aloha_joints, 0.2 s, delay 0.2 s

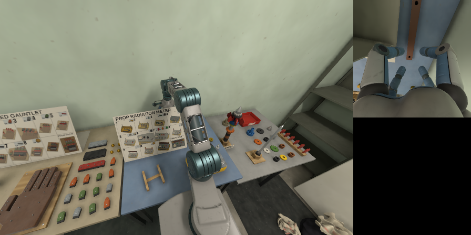R joints 9 -14 40 70 -6 68 43, 707 37 113, 3 4 -100, 85 -53 0, 58, tips 0 -39 158, 38 0 157, 0 39 157, -39 0 157. Torso joints 591. Base. Camera 21 142 724, 71 -19 -68, -25 -97 0
[0.149, -0.236, 0.691, 1.225, -0.111, 1.186, 0.753, 0.36, 0.000, -0.039, 0.158, 0.038, 0.000, 0.157, 0.000, 0.039, 0.157, -0.039, 0.000, 0.157, 0.591, 0.000, 0.000, 0.000]

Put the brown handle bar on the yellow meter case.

[0.062, -0.253, 0.756, 1.237, -0.009, 1.145, 0.893, 0.37, 0.000, -0.039, 0.157, 0.039, 0.000, 0.157, 0.000, 0.040, 0.156, -0.039, 0.000, 0.157, 0.591, 0.000, 0.000, 0.000]
